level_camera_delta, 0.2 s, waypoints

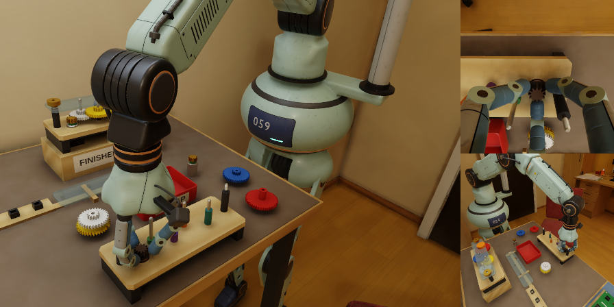R -96 391 407, 0 100 1, -97 0 -24, 22, tips 0 -18 147, 17 10 147, -17 10 147. Base. Camera 452, 5 48 88, 100 -10 0

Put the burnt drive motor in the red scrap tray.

R500500500500500500491t500505500i495497500m505497500
